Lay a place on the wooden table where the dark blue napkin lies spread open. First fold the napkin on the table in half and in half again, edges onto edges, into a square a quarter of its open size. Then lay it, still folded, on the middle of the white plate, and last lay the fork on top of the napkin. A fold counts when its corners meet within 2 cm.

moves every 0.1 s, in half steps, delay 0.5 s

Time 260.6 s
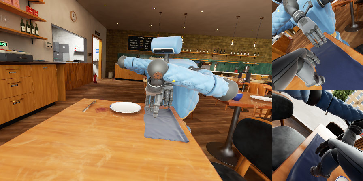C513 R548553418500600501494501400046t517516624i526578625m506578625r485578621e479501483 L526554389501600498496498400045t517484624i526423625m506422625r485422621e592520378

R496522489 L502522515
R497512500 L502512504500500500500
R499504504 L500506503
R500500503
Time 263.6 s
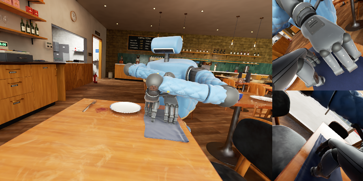C513 R550567402500600499493499400046t516515623i526577625m506577624r485578621e490513477 L527567404500600500493500400045t517484624i526423624m506423624r485422621e595527379

R499506504 Lr500505500
R499504504i500495500m500495500r500495500 Lt500495500i500504500m500504500r500506500
Rt501505500i500495500m500495500r500495500 L500504503t500495500i500504500m500504500r500506500
Rt501505500i500495500m500495500r500495500 Lt500495500i500504500m500504500r500506500
Rt501506500i499495500m500495500r500495500 Lt500495499i500504500m500504500r501506500
Rt501506500i499495500m500495500r500495500 Lt500494499i500504500m500504500r501506500
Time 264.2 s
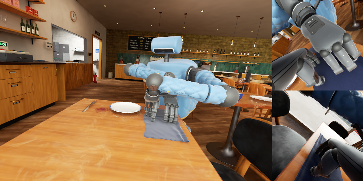C513 R550567402500600500493500400040t516517624i526574625m506573624r485574621e490513477 L527567404500600500494500400040t517482624i526425624m506426624r485427621e595527379

Rt501507500i499494500m500495500r500495500 L501506501t500495500i500504500m500504500r501506500
Rt501507500i499494500m500495500r500495500 Li500504500m500504500r501506500
Rt500507500i499494500m500495500r500495500 Lt500497500i500504500m500504500r501506500
Rt500508499i499494500m500495500r500495500 Lt500495500i500504500m500504500r501506500
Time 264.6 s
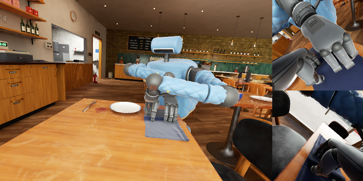C513 R550567402500600500493500400033t516519624i526570625m506568624r485569621e490513477 L526567404500600499494499400033t516479624i526428624m506430624r486433621e595527379

Rt501508499i499494499m500495500r500495500 Li500504500m500504500r501506500
Rt501508499i499493499m500495500r500495500 L500504503t501495500i500504500m500504500r501506499
R500504503i499494500m500495500r500495500 Lt501495500i500504500m500504500r501506499
Rt501505500m500495500r500495500 Lt501494500i500504500m500504500r501506500
